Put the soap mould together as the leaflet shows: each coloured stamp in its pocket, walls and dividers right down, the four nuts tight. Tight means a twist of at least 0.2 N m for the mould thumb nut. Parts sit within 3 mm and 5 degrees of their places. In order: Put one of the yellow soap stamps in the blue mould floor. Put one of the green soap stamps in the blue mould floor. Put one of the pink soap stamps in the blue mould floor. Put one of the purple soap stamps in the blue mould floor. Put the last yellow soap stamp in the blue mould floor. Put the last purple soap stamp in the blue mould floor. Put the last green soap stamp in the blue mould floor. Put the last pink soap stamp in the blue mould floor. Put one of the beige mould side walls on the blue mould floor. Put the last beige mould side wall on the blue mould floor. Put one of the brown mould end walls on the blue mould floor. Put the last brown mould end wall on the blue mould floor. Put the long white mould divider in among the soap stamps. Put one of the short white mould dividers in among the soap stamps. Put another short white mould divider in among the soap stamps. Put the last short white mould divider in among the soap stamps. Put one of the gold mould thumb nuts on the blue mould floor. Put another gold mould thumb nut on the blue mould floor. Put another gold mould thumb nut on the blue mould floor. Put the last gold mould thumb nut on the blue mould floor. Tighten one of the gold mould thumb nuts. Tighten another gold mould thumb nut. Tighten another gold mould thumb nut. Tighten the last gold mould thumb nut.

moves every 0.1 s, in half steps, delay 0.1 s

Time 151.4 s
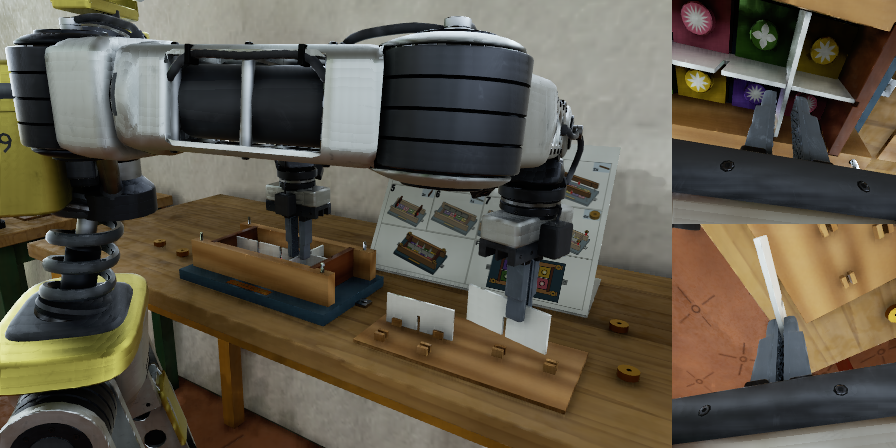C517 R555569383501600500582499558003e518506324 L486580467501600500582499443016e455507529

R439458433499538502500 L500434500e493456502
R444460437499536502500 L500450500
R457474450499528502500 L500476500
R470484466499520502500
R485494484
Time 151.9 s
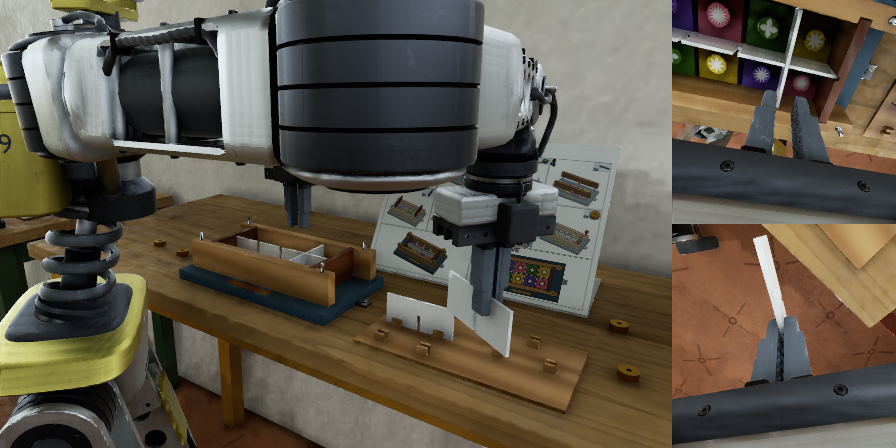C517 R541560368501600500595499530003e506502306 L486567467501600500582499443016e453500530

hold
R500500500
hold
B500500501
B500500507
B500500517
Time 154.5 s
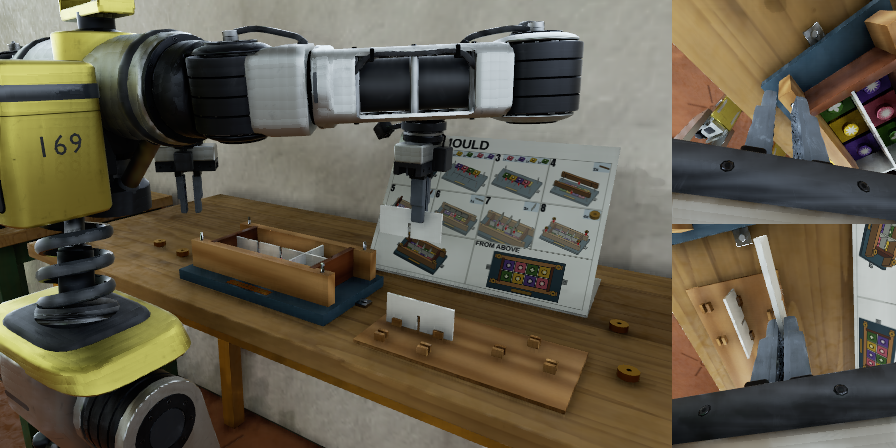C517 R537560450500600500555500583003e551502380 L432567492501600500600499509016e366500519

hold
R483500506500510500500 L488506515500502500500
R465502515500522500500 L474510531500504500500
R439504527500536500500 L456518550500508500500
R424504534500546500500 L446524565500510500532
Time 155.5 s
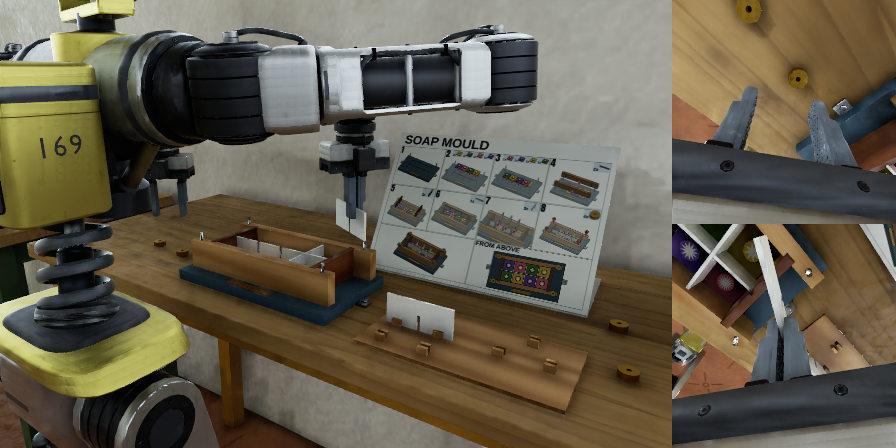C517 R506562464501600500595499532003e548501406 L410577519500600500600500495048e341505507

R406506542499560502500 L444532567500510500500
R406506540500558500500 L459530549500508500500
R405506540500558500500e447496585 L474526529
R406508540502560501500 L489516513502502501500
R406510540502558501500
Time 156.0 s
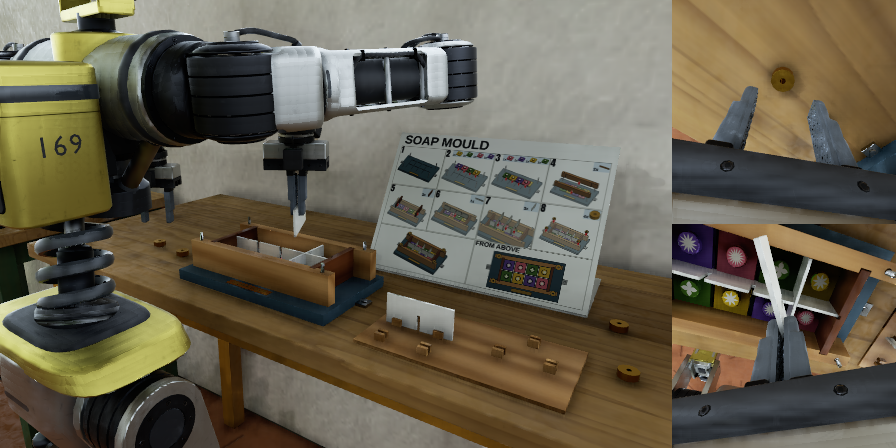C517 R483563474501600499599499484003e538502425 L401584530500600499599500490048e337507504

R410514537502554501500
R421516535502550501500
R444520526502536501500
R467522515499522502500
R485514505
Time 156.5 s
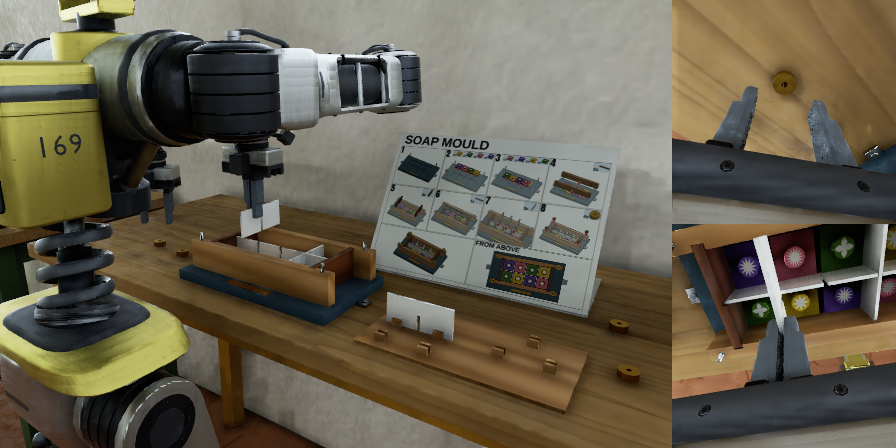C517 R463568483500600500584500445003e523504442 L401584530500600500599500489048e337507504

hold
R500500500
hold
hold
R500510500501502498500
R501520498
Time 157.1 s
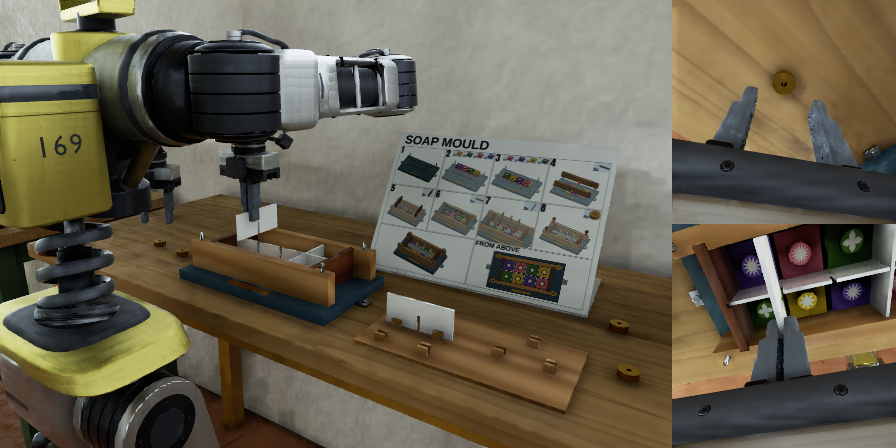C517 R463570484500600500582500443003e521506443 L401584530500600500599500489048e337507504

R500524500
R500520500
R500512500
hold
hold
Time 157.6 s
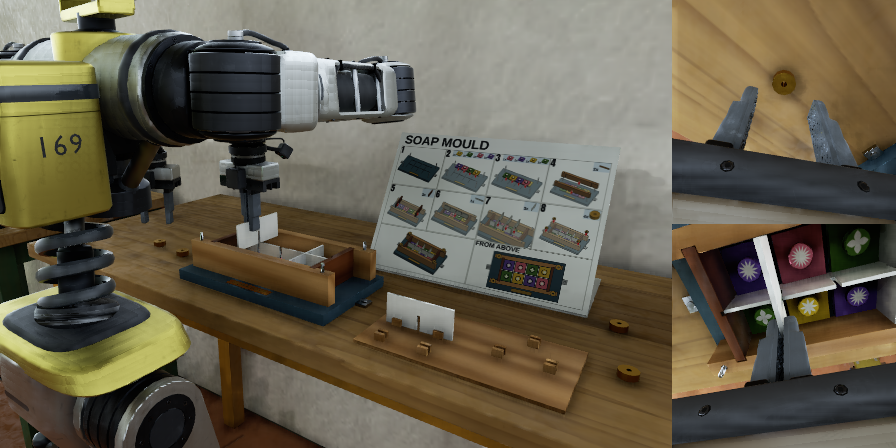C517 R462574484501600500582499442003e521508443 L401584530500600500599500489048e337507504

hold
R500512500
R500522500
R500526500
R500524500
R500522500e497504501
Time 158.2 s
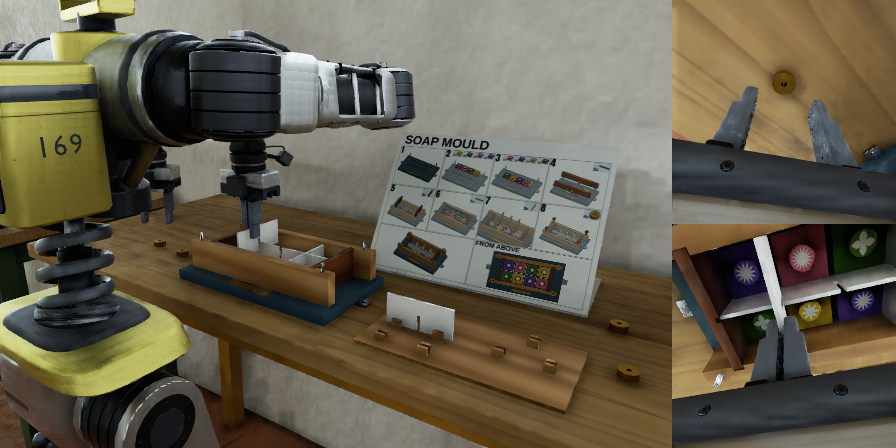C517 R463578484501600500582499442003e521510443 L401584530500600500599500489048e337507504

R500518500
hold
hold
hold
R500508500
R500518500
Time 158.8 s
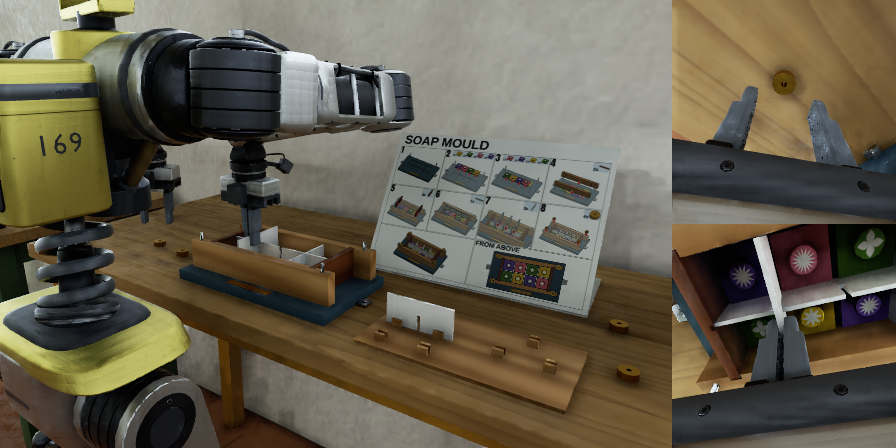C517 R462581484501600500582499442003e520512444 L401584530500600500599500489048e337506504

R500522500
R500520500
R500512500
R500504500
hold
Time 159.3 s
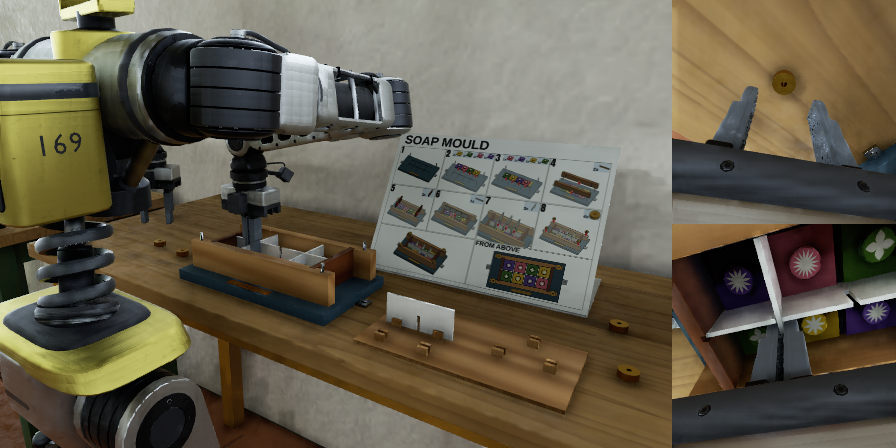C517 R463585484501600500582499442003e520514444 L401584530500600500599500489048e337506504

hold
R500500500500500500514
R500500500500500500513
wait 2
R500490500
R500474500
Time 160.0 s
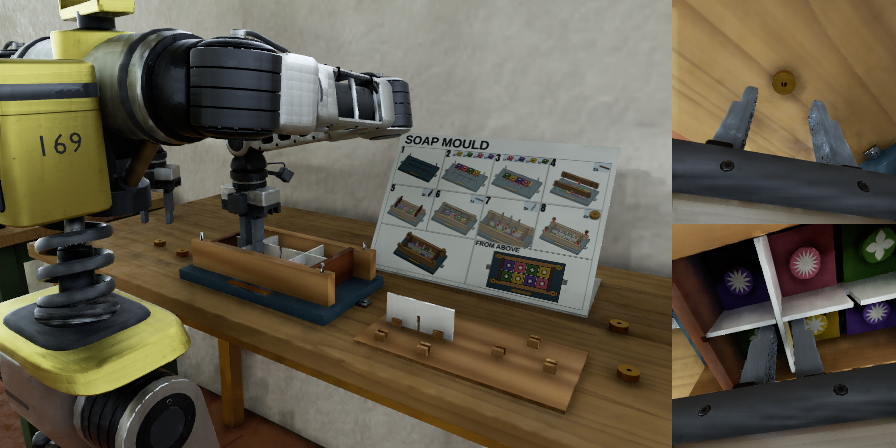C517 R463585484501600500582499442016e520514444 L401584530500600500599500489048e337506504

R511460493502494501500
R527458478500484500500
R550464463500470500500
R569476446500460500500
R580486438500454500500e570476430
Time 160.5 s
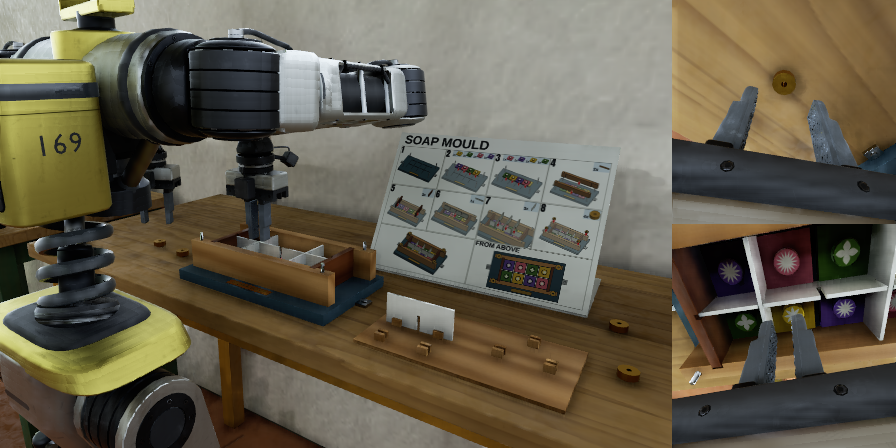C517 R468577479500600500588500453016e526509439 L401584530500600500599500489048e337506504

R583490437498452499500 Le501498503
R583490437498450499500
R583490437498450499500
R584492435498452499504
R583490437498452499500
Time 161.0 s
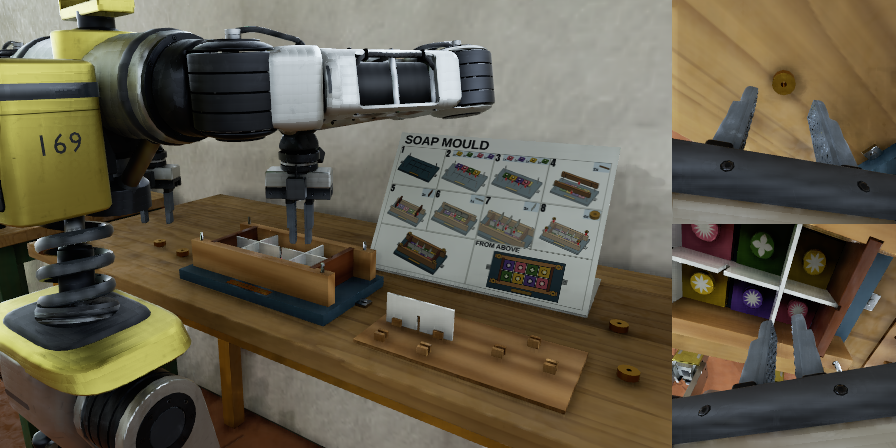C517 R489573462500600501600500495016e544504417 L401584530500600500599500489048e337506504

R583490437500450500500
R583492437500450500500
R583492437498452499500
R583492437499452497500
R583492437499450497500
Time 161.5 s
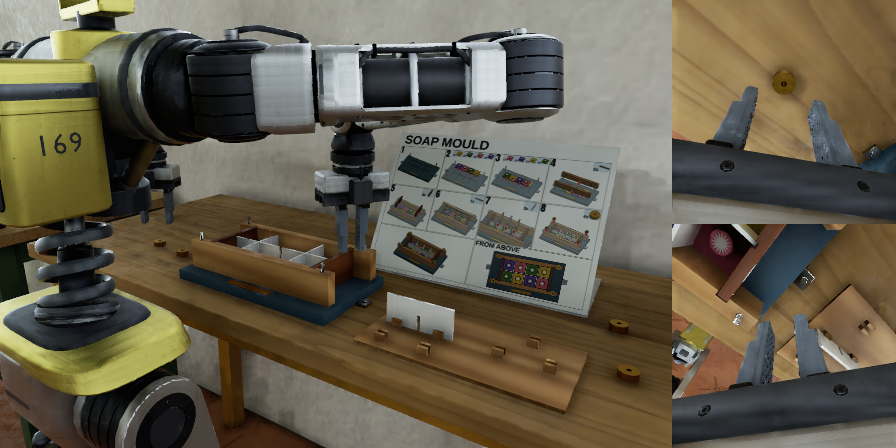C517 R513571443500600501591500542020e551503380 L401584530500600500599500489048e337506504

R583492437498450499500
R580496438498452499500
R577502441500454500500
R562510453500462500500
R541518470498474499500
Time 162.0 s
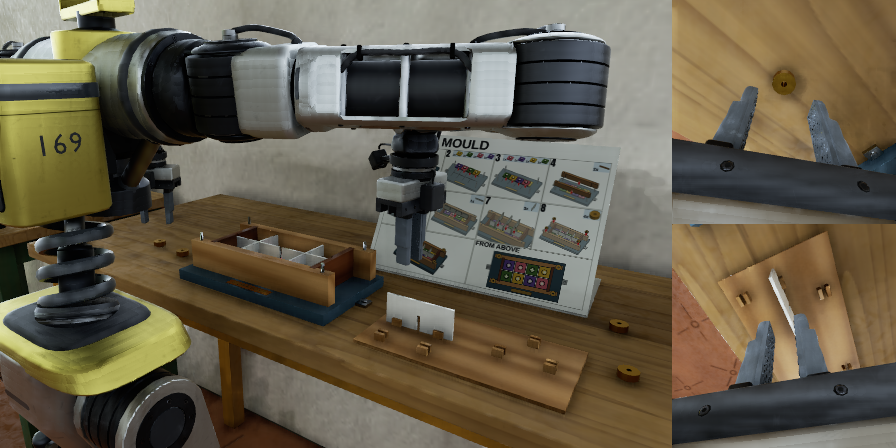C517 R534570427499600501565500576020e546505355 L401584530500600500599500489048e337506504

R521518484499486497500
R508510495
hold
hold
hold
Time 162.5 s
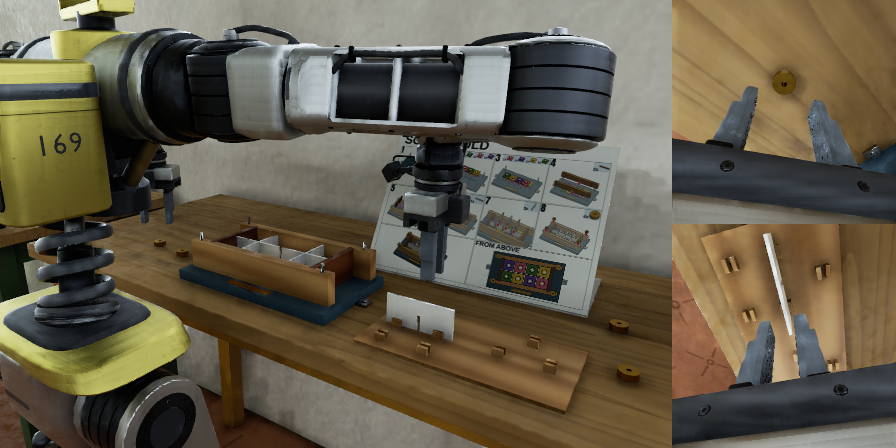C517 R538573424500600500558500582020e545505353 L401584530500600500599500489048e337506504

R500518500
R500540500
R500558500499498502500
R500562500
R500554500
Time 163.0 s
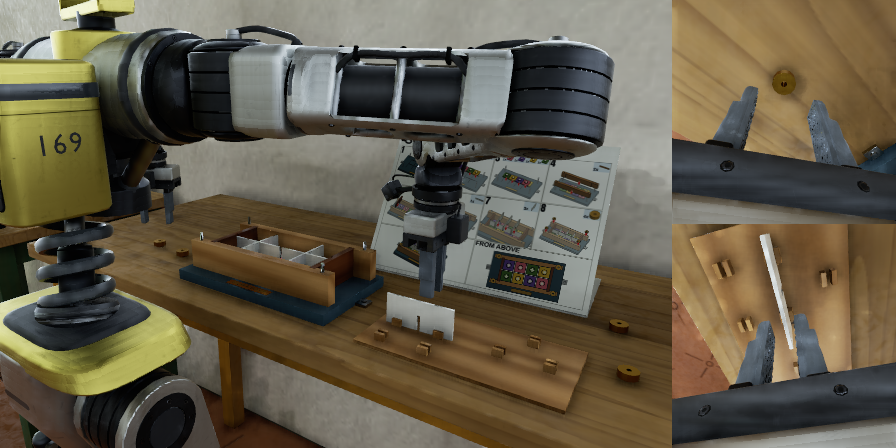C517 R538582424500600500557500582020e546506354 L401584530500600500599500489048e337506504

R499540502e506502513
R499522502e505496508
hold
hold
hold
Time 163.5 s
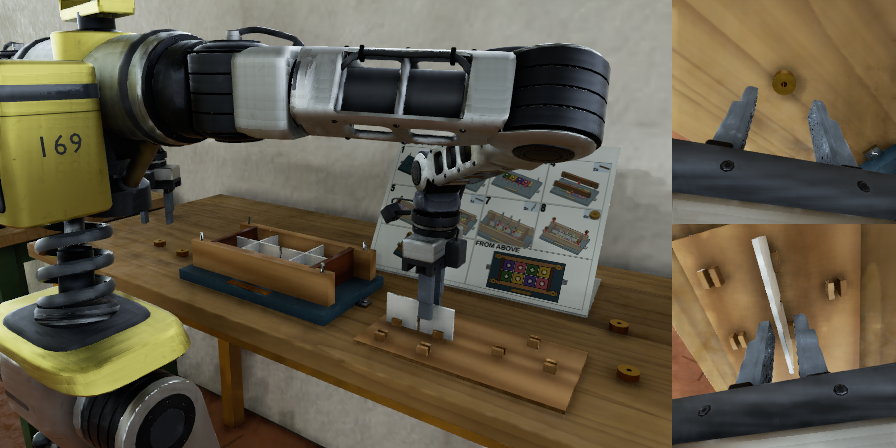C517 R538589424500600500557500582020e547507358 L401584530500600500599500489048e337506504

R501500498500500500480
hold
R500500500
hold
R500498500
R500484500
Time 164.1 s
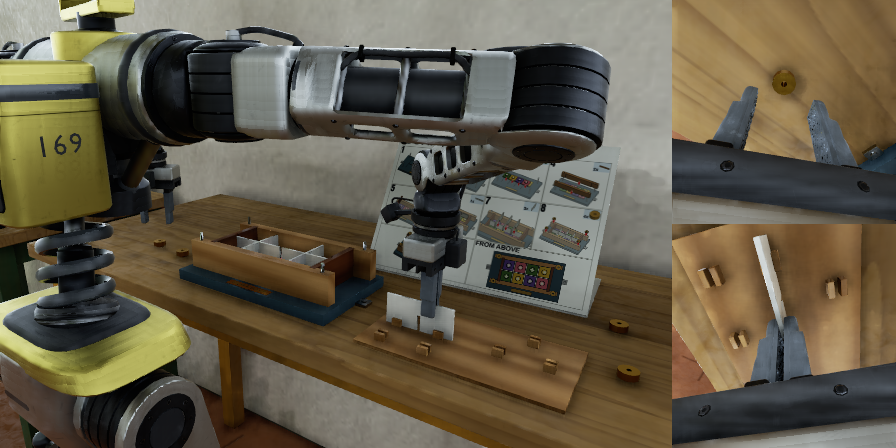C517 R538589424500600500557500582003e547507357 L401584530500600500599500489048e337506504

R500468500
R500462500
R500466500
R500480500
hold
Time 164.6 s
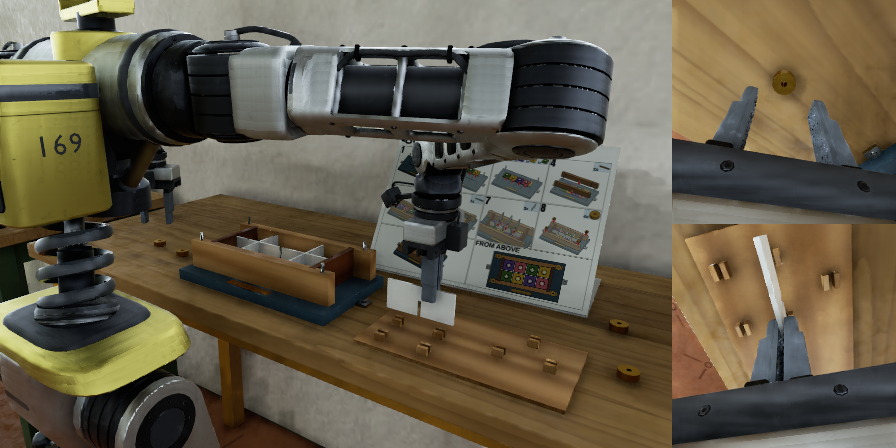C517 R538582424500600500557500582003e546506355 L401584530500600500599500489048e337506504

hold
R500500500
R500496500
R499480502
R497462503500502500500
R485440512500510500500
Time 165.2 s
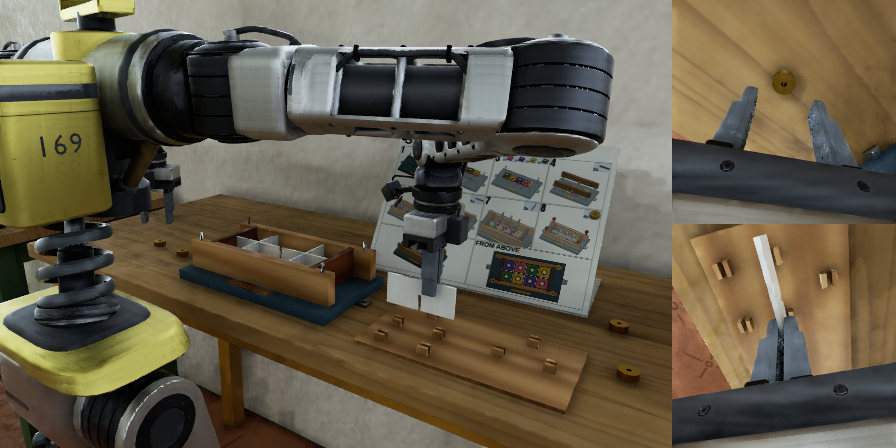C517 R538579424500600500557500582003e546506354 L401584530500600500599500489048e337506504

R470426523500522500500
R451432540500534500500
R434450552500546500500
R422468561500554500500e522470591
R419482564500558500500
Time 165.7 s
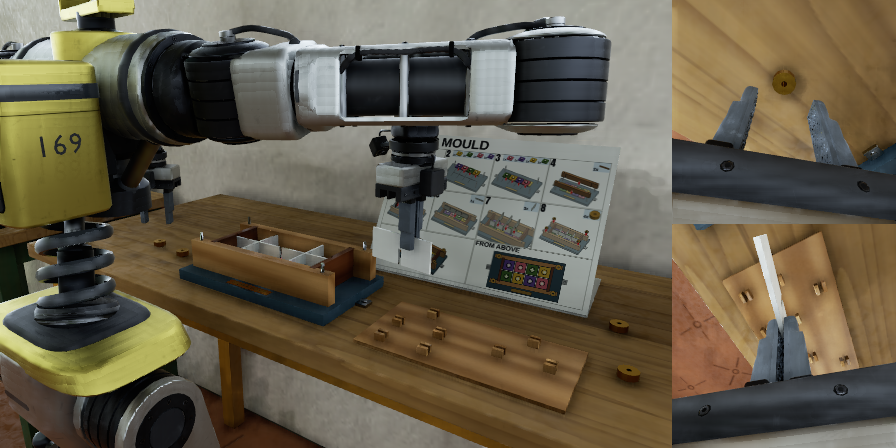C517 R528563432500600500575500566003e548502363 L401584530500600500599500489048e337506504

R416492565500558500500
R416498565501560503500
R416500565501560503500
R416500565502560501500
R416500565500560500500e471486615
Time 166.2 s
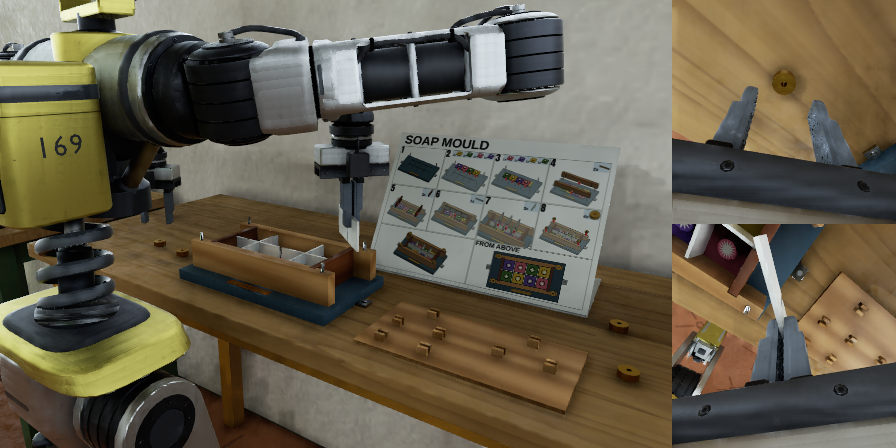C517 R507561449500600500598500519003e550497393 L401584530500600500599500489048e337507504

R416502565502560501500e459486611
R418504566502558501500e454492602
R419508564501558503500e448500594
R422516561501556503500
R431526554502548501500
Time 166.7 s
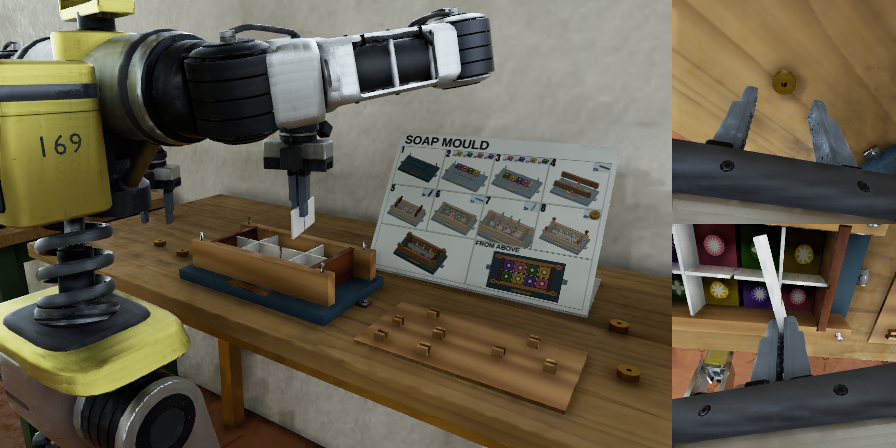C517 R485562467500600500594500466003e540494422 L401584530500600500599500489048e337506504

R455532537500532500500
R479532518500516500500
R494522504502506501500
hold
R502500501
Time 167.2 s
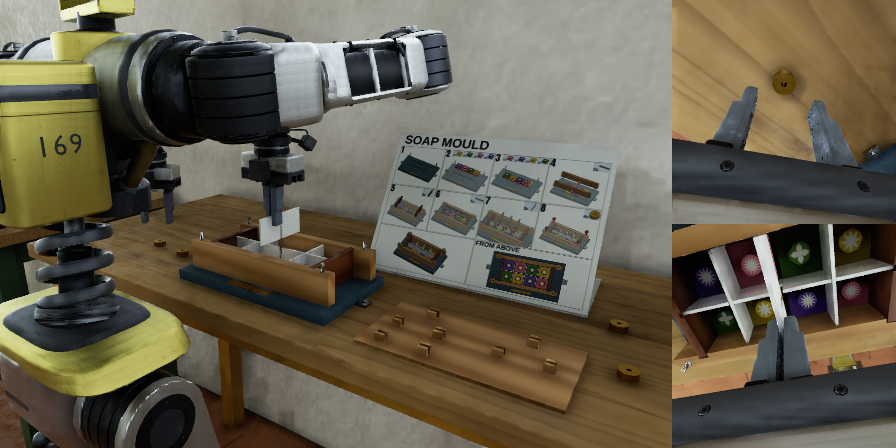C517 R474569475500600500582500443003e531499434 L401584530500600500599500489048e337506504

hold
R500502500 L500504500
R500510500 L500516500
R498520499498500499500 L500532500
R500524500 L500546500500498500500
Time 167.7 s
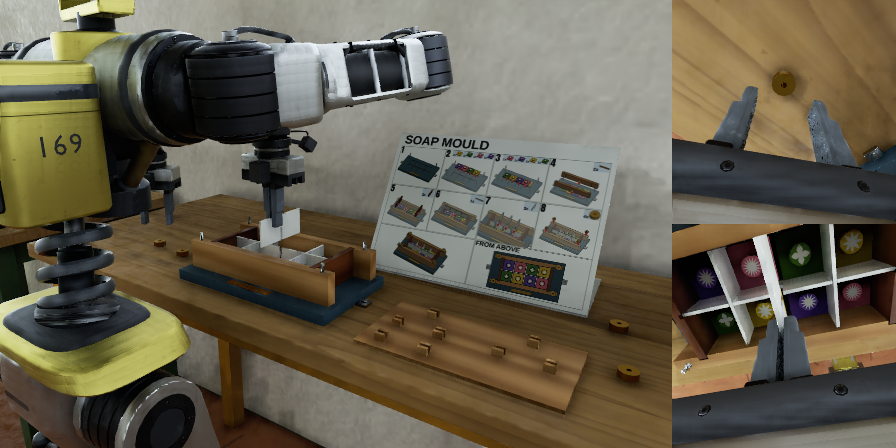C517 R474570475500600500582500443003e531500434 L401586530500600500599500489048e338507505

R500520500 L502554501
R500510500 L500548500500498500500
L501534498
L500518500
hold
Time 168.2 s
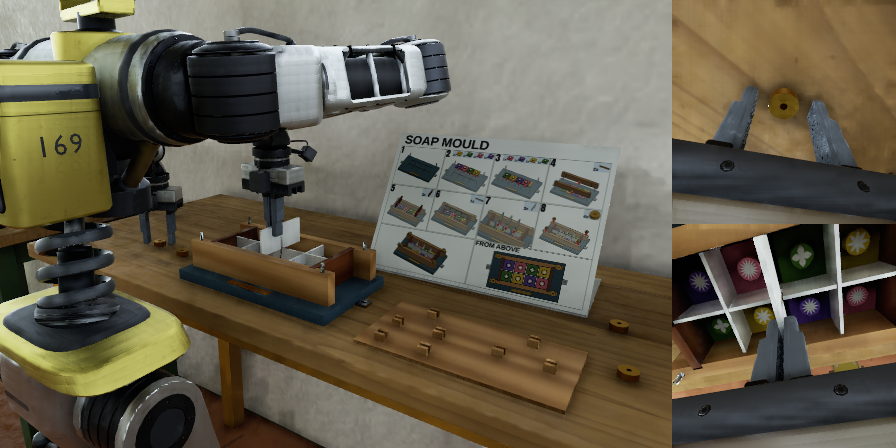C517 R474574475500600499582499443003e531501435 L401597530500600500600500491048e341509507

hold
L501498498500500500460
L500498500500500500460
L500500500500500500470
hold
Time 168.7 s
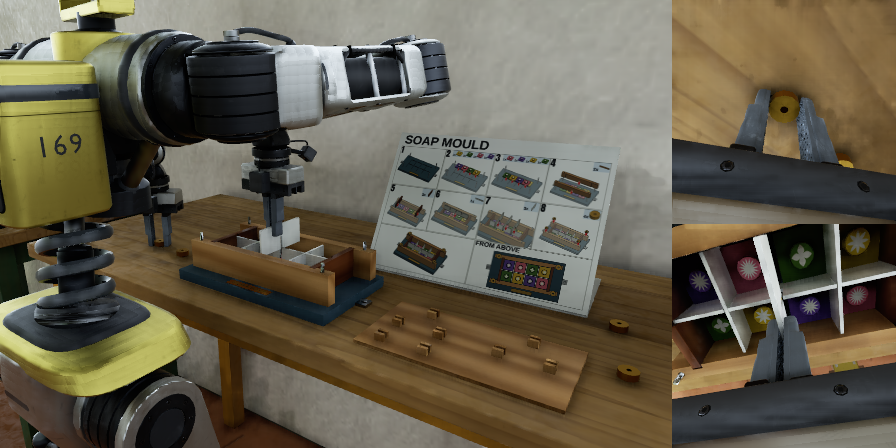C517 R474574475500600499582499443003e531501435 L401598530500600500600500491026e341509507

L500498500
L500486500
L500474500
L500470500
L498474499
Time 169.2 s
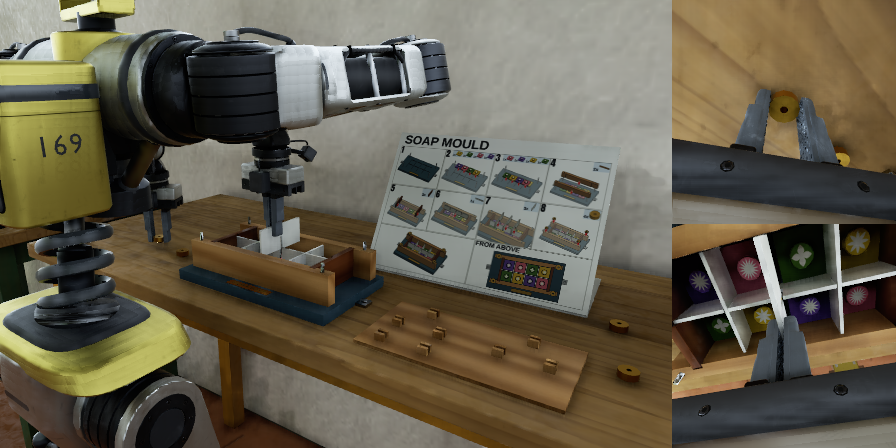C517 R474574475500600499582499443003e531501435 L401594530500600500600500491026e340509506

L500484500
hold
hold
L500500500
R500502500
R500512500
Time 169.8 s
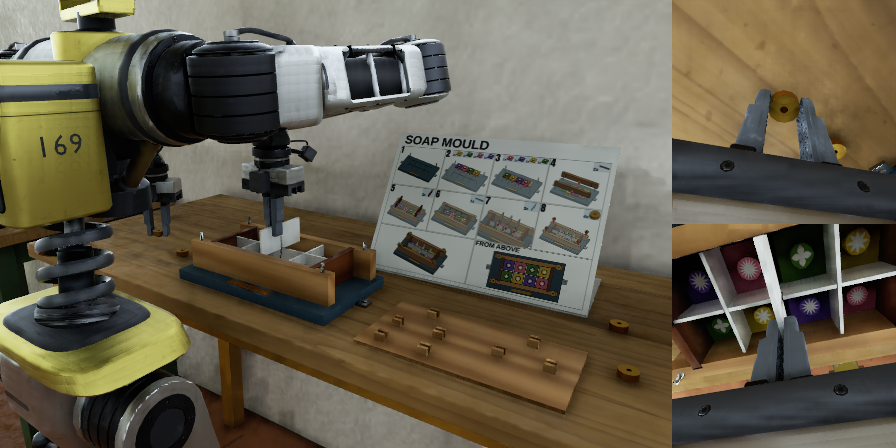C517 R474574475500600499582499443003e531501435 L401592530500600500600500491026e339508506

R500522500
R500526500
R500524500
R500520500
R500518500
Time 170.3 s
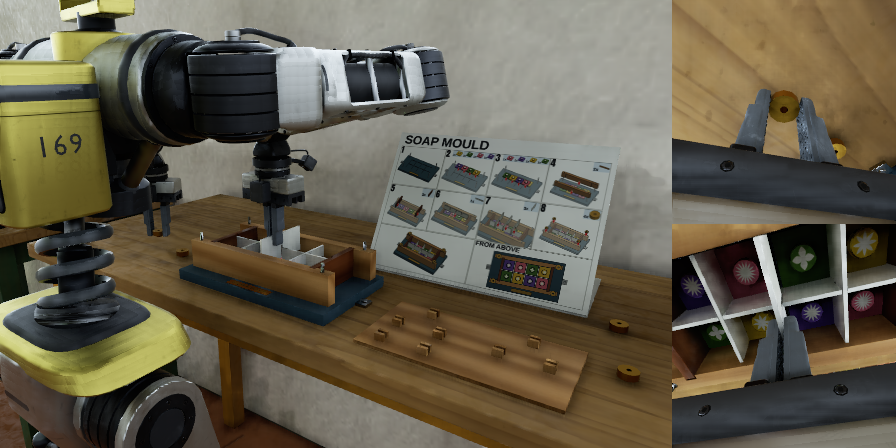C517 R474579475500600499582499443003e531504435 L401592530500600500600500491026e339508506

hold
hold
hold
R500510500
R500518500e497504503
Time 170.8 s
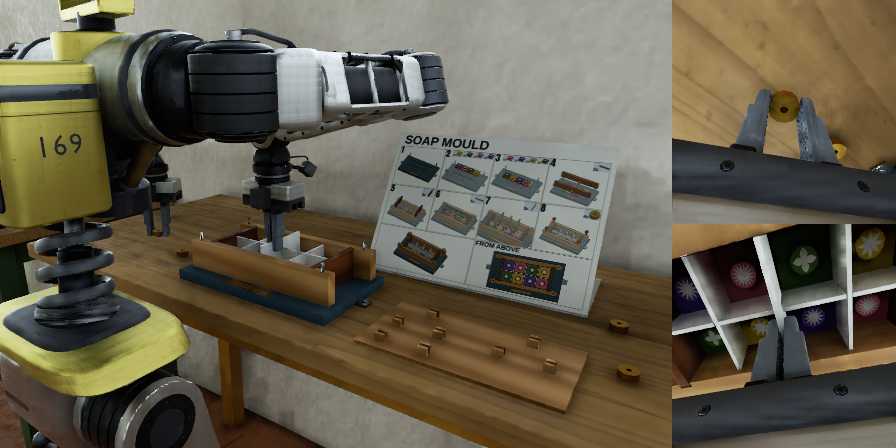C517 R474581475500600499582499443003e530506435 L401592530500600500600500491026e339508506

R500522500e497506503
R500518500e497504503
R501512498e500504500
Re500500500
hold
